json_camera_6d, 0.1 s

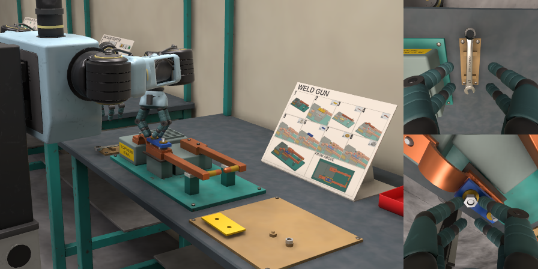R -153 -3 1761, -5 99 11, 97 8 -24, 20, tips 18 -17 131, 19 19 131, -19 14 129, -19 -14 129. L -322 -72 2002, 0 95 31, -54 -26 80, 49, tips 19 33 131, 19 -32 131, -19 -32 131, -19 33 131. Base. Camera 611, 1 -96 -27
{"right": {"position": [-0.153, -0.003, 1.761], "rotation": [0.246, -0.094, 0.965, 0.968, 0.080, -0.239], "gripper": 0.020, "thumb": [0.018, -0.017, 0.131], "index": [0.019, 0.019, 0.131], "middle": [-0.019, 0.014, 0.129], "ring": [-0.019, -0.014, 0.129]}, "left": {"position": [-0.322, -0.072, 2.002], "rotation": [-0.841, 0.172, -0.512, -0.541, -0.262, 0.800], "gripper": 0.049, "thumb": [0.019, 0.033, 0.131], "index": [0.019, -0.032, 0.131], "middle": [-0.019, -0.032, 0.131], "ring": [-0.019, 0.033, 0.131]}, "base": [0.000, 0.000, 0.000]}

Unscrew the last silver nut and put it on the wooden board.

{"right": {"position": [-0.163, -0.005, 1.766], "rotation": [0.791, 0.011, 0.612, 0.594, 0.228, -0.772], "gripper": 0.020, "thumb": [0.019, -0.018, 0.131], "index": [0.019, 0.019, 0.131], "middle": [-0.019, 0.017, 0.130], "ring": [-0.019, -0.018, 0.131]}, "left": {"position": [-0.322, -0.072, 2.002], "rotation": [-0.841, 0.172, -0.513, -0.541, -0.262, 0.799], "gripper": 0.049, "thumb": [0.019, 0.033, 0.131], "index": [0.019, -0.033, 0.131], "middle": [-0.019, -0.033, 0.131], "ring": [-0.019, 0.033, 0.131]}, "base": [0.000, 0.000, 0.000]}
